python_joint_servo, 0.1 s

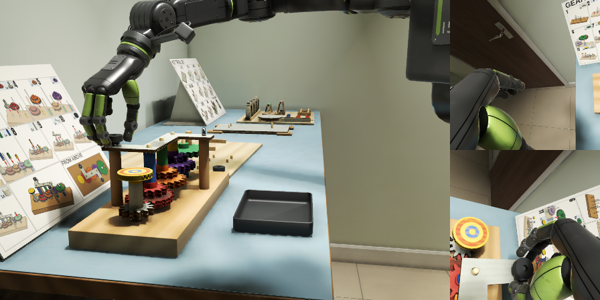R joints 92 60 -103 91 89 -42 2, 559 -299 972, 0 0 -100, 88 48 0, 33, tips 15 23 124, 24 71 125, 6 71 126, -10 41 62, -21 39 56. L joints 108 5 -62 95 71 -116 80, 424 -45 1273, 0 0 -100, -100 0 0, 96, tips 15 12 123, 21 -106 124, 4 -106 125, -13 -107 122, -28 -104 102. Torso joints 468. Base. Camera 665 492 1108, -35 -91 -20, -93 36 0
right.servo_j([1.598, 1.055, -1.790, 1.582, 1.550, -0.733, 0.043])
right.gripper.move(0.033)
right.move_thumb(0.015, 0.023, 0.124)
right.move_index(0.024, 0.071, 0.125)
right.move_middle(0.006, 0.071, 0.126)
right.move_ring(-0.010, 0.041, 0.062)
right.move_little(-0.021, 0.039, 0.056)
left.servo_j([1.890, 0.096, -1.090, 1.650, 1.247, -2.021, 1.400])
left.gripper.move(0.096)
left.move_thumb(0.015, 0.012, 0.123)
left.move_index(0.021, -0.106, 0.124)
left.move_middle(0.004, -0.106, 0.125)
left.move_ring(-0.013, -0.107, 0.122)
left.move_little(-0.028, -0.104, 0.102)
torso.move(0.468)
base.move(0.000, 0.000, 0.000)

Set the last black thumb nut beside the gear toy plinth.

right.servo_j([1.628, 1.047, -1.836, 1.683, 1.215, -0.787, 0.601])
right.gripper.move(0.032)
right.move_index(0.024, 0.070, 0.125)
right.move_ring(-0.010, 0.041, 0.064)
right.move_little(-0.021, 0.038, 0.058)
left.servo_j([1.884, 0.097, -1.093, 1.658, 1.244, -2.019, 1.405])
torso.move(0.470)
